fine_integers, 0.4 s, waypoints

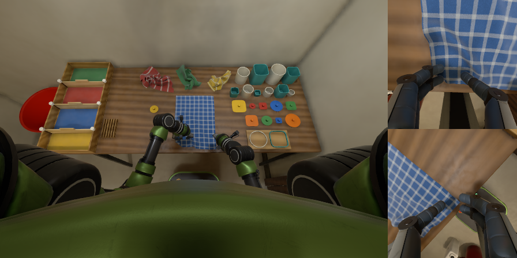R 324 -143 86, 26 0 -97, -72 -67 -19, 25, tips 0 -21 145, 12 20 146, -12 20 146. L 367 62 47, 1 0 -100, -5 -100 0, 30, tips 0 24 146, 12 -23 146, -12 -23 146. Base. Head 0 69. Camera 87 0 905, 36 0 -93, 0 -100 0
32368,-14329,8577,-27579,12248,-3647,2460,0,-2133,14533,1151,2033,14636,-1151,2041,14627,36682,6214,4653,31387,-782,99,2992,0,2384,14554,1151,-2332,14642,-1151,-2303,14641,0,0,0,1,12004

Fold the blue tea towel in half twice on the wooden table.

32341,-14316,8586,-27578,12248,-3653,2486,0,-2175,14509,1151,2075,14644,-1151,2030,14632,36540,6354,4991,30807,-6070,-6,2994,0,2375,14548,1151,-2369,14647,-1151,-2368,14647,-6,-14,-2,2,11989
